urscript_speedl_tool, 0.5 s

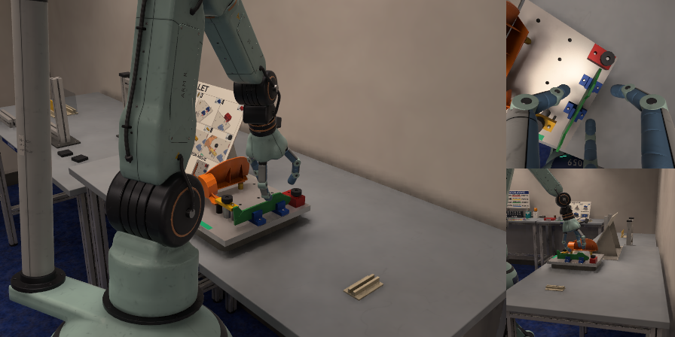R 51 484 1083, 17 96 22, 66 5 -75, 69, tips 0 -43 147, 37 21 147, -37 21 147. Base. Camera 612, 0 38 92, 100 -1 0

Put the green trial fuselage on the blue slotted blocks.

speedl(in_tool([0.006, 0.005, -0.180, 0.05, -0.08, 0.02]), a=5)
rq_move(129)
set_thumb([0.000, 0.000, 0.000])
set_index([0.000, 0.000, 0.000])
set_middle([0.000, 0.000, 0.000])
set_base([0.000, 0.000, 0.000])
